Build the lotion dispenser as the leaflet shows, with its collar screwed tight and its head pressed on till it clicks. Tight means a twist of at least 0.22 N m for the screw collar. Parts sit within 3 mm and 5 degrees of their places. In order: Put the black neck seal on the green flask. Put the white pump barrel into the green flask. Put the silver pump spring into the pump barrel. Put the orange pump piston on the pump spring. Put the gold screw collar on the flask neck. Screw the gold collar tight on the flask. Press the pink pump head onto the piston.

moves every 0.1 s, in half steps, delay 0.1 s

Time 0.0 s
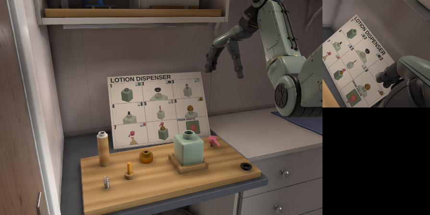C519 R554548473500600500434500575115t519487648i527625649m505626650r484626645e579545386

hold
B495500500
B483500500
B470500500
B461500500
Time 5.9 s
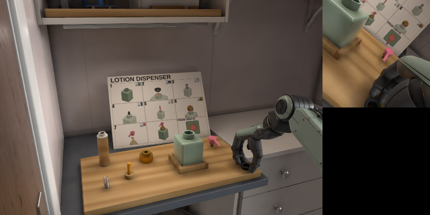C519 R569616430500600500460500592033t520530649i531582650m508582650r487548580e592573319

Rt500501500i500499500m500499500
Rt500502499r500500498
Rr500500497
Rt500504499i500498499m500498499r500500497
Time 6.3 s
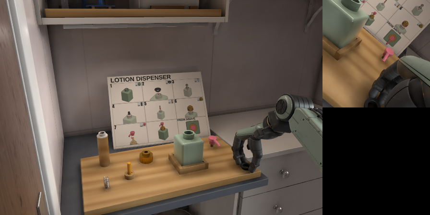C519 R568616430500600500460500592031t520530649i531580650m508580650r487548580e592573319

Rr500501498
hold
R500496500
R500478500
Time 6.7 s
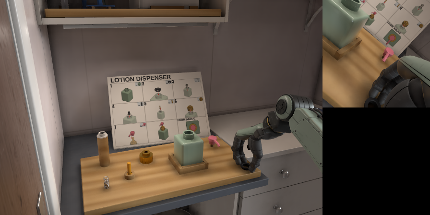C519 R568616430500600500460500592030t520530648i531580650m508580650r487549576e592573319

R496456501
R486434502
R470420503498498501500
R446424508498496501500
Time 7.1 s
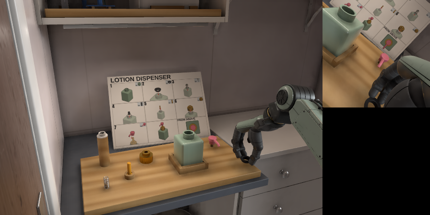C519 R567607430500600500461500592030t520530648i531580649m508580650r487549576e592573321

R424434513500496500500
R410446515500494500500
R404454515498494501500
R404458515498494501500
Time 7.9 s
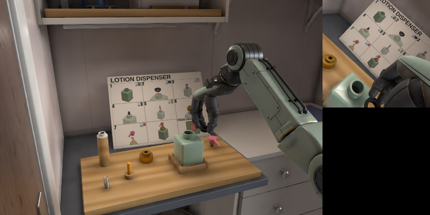C519 R531583436501600500454501589030t520530648i531580649m508580650r487549576e577565340

R462522505
R486520502
hold
hold
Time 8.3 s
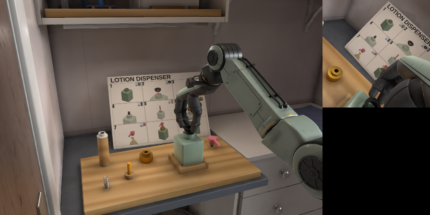C519 R521585437500600499451501587030t520530648i531580649m508580650r487549576e573563343

hold
R500508500
R499516498
R501518497
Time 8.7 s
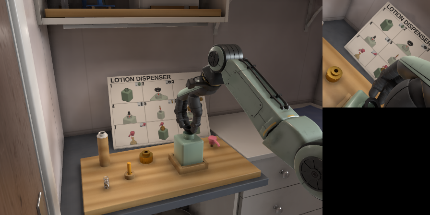C519 R521586437500600500451500587030t520530648i531580649m508580650r487549576e573563342

R500516500
R500510500
R500504500
hold
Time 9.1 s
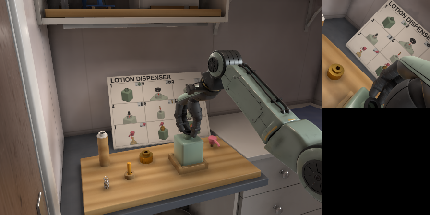C519 R521589437500600500451500587030t520531648i531580649m508580650r487549576e574564341

hold
Rt501502500i500499500m500499500
Rt500499500i500499500m500499500
Ri500501500m500501500
Rt500499500i500501500
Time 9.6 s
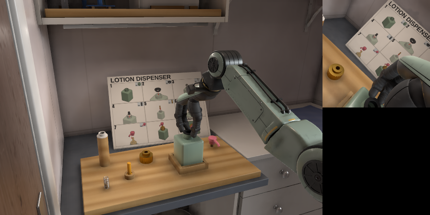C519 R521589437500600500451500587030t520530649i531580650m508580650r487549576e574564341

Rt500499500i500502500m500502500
Rt500499500i500502500m500502500
Rt500495500i500505500m500506500
R500494500i500505500m500506500r500500502
R498474501r500499503
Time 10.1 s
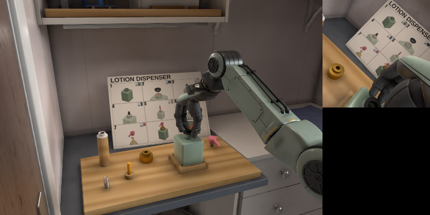C519 R521589437500600500451500587036t520528649i531583650m508583650r487549576e574564341

R489456499t500499500m500501500
R456464499500496500500t500501500
R420484500500494500500
R401496499500492500500
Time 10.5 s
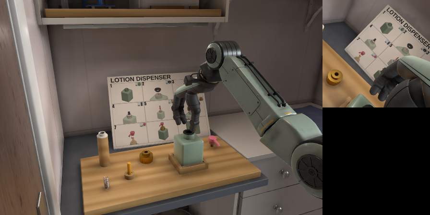C519 R517582437500600500450500587043t519525649i531587650m508587650r487548579e571562344

R397500498500492500500
R399500498500492500500
R401500497503492501500
R401502499503492501500
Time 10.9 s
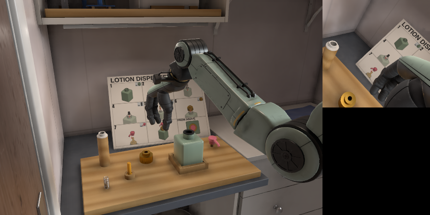C519 R495582437501600499445501584042t520526649i531587650m508587650r487548579e560556348

R399502500501492502500r500500501
R397500498501492502500
R399502498501492502500
R401502499503492501500
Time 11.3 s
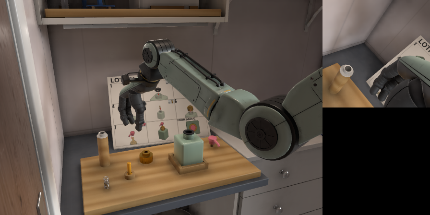C519 R473583436501600499440501580042t520526649i531587650m508587650r487548580e548547352

R405504498503492501500
R424516498501494502500
R448532499501496502500
R473542500
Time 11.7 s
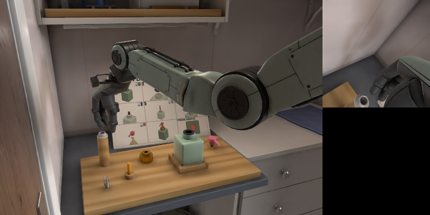C519 R453584436501600499436501577042t520526649i531587650m508587650r487548580e536535356

R494540502
R503526501
hold
R500500500
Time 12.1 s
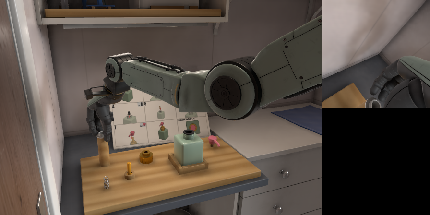C519 R450592436501600499435501576042t520526649i531587650m508587650r487548580e534532356

hold
Rt500501500i499499500m500498500
Rt500505500i499496500m500495500
hold
Rt500504500i500496500m500495500
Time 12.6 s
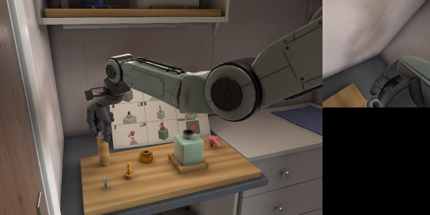C519 R449592436500600500435501576039t520527649i531586650m508585650r487548580e534532356

Rt500504500i500496500m500495500
Rt500499500i500496500m500495500
Ri500496500m500495500
Ri500496500m500495500
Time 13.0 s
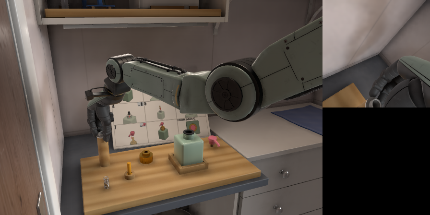C519 R450592436500600500435500576030t520530649i530580650m508579650r487548580e534533356

Ri500496500m501500500
Rt500503500i500500499m500499499r500500499
Rt500505500m500499499r500500497
Rt500504499m500498499
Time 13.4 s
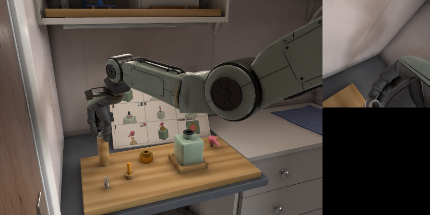C519 R449592436500600500435500576030t520529649i531578650m508578650r487548580e534532356

Ri500499500r500500497
R500496500r500501497
R500480500
R500460500
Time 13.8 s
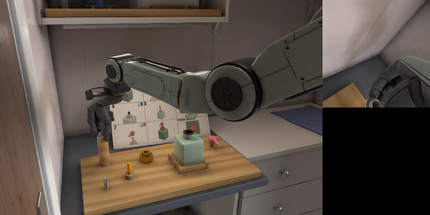C519 R450592436500600500435501576029t520530648i531579649m508578650r487549576e534532356

R500434500
R500412500
R500400500
R504400501500500500500
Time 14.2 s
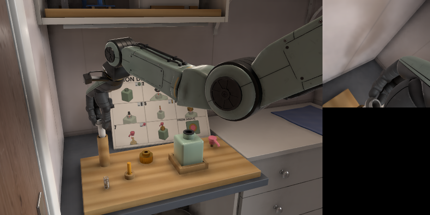C519 R450579436500600500435500576029t520530648i531579649m508577650r487549575e534532357

R534420500500502500500
R565448501499504498500
R591474503497506499500
R604488504497508499500
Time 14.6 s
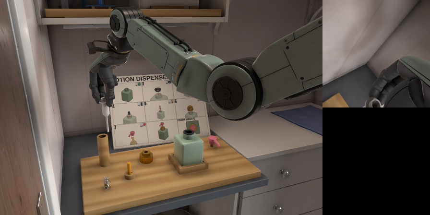C519 R457562436500600501437499577029t520530648i531579649m508577650r487549575e536533357

R607496502499508498500
R605498501499508498500
R605498501497508499500
R607496502497508499500
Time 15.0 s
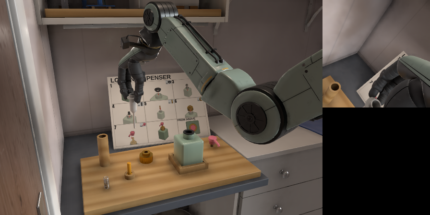C519 R479559436499600501441499581029t520530648i531579649m508577650r487549575e548544356

R610496504499508496500
R608496504499510496500
R607496502497510499500
R601500502497508499500
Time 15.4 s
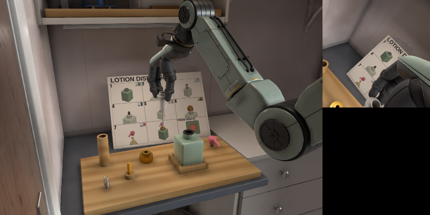C519 R502558437500600501447499585029t520530648i531579649m508577650r487549575e559552354

R580512500
R552522501499504498500
R526518502
hold
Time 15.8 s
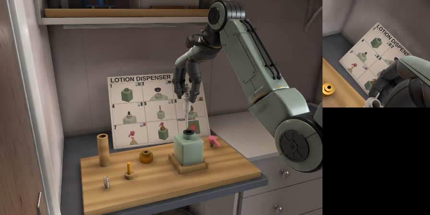C519 R520560437500600501451499587029t520530648i531579649m508577650r487549575e568556352

R500500500
hold
hold
hold
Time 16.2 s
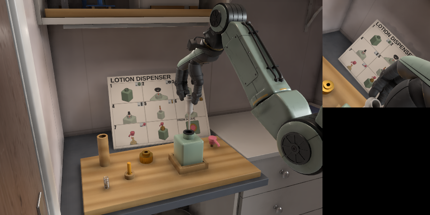C519 R521561437500600500451500587029t520530648i531579649m508577650r487549575e569557352

R503502501499500503500
R503508503497500505500t501503500r500500499
R503524503497500503500
R501540502
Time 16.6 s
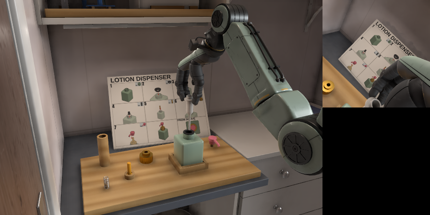C519 R521561437499600500451500587029t520530648i531579649m508577650r487549575e569557352

R499550498
R499554498
R499552498
R500544500
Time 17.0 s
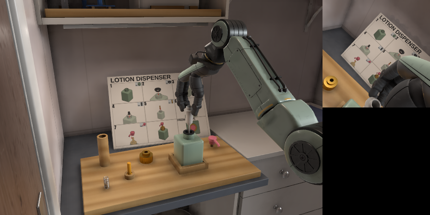C519 R521572437498600498451501587029t520530649i531579650m508577650r487549574e571560348

R500524500
hold
hold
hold
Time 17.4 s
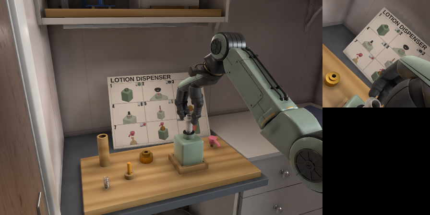C519 R521578437498600498451500587029t520530649i531579650m508577650r487549574e573561345

R500508500499500503500
R500516500
R502522499498500501500
R502524499
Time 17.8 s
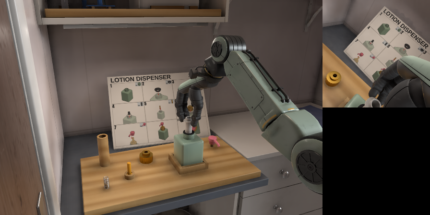C519 R521580437497600498451500587029t520530649i531579650m508577650r487549574e573562345

R500526500
R500528500
R500528500
R500524500
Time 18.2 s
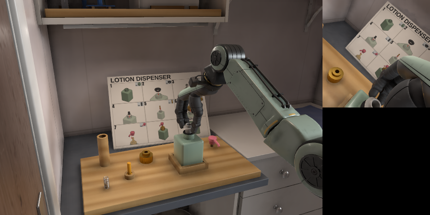C519 R521586437497600497451501587029t520530649i531579650m508577650r487549574e574563343

R499514498
R499506498
hold
hold
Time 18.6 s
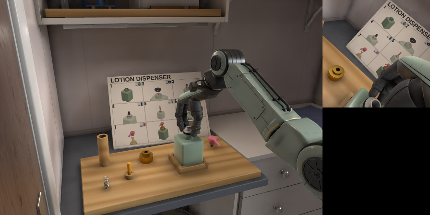C519 R521588437497600498451501587029t520530649i531579650m508577650r487549574e574563342

Rt499502500m500499500
Rt500501500i500499500
R500502500t500499500i500501500m500501500
hold
Rt500499500i500502500m500502500
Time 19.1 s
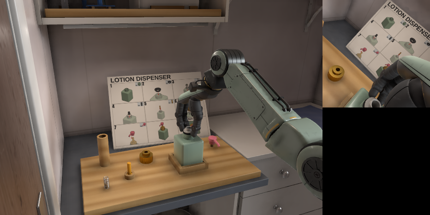C519 R521588437497600498451501587030t520529649i531579650m508578649r487549574e574564342

Rt500499500
Rt500497500i500503500m500504500
R499496498t500494500i500505500m500508500r500500502
R497474499t500496500m500509500r500499504
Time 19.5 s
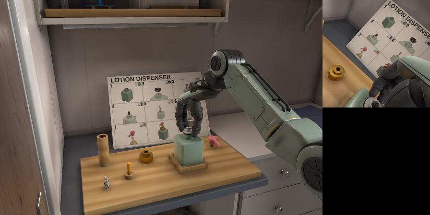C519 R521589437497600497451501587035t520527649i531582650m508581649r487549574e574564342

R488458495t499504500i500499500m500498500r500499506
R458476479500498500500t499507500i500496500m500496500
R427508462501496497500t499507500r500500502
R414526453501496497500t500506500i500496500m500496500
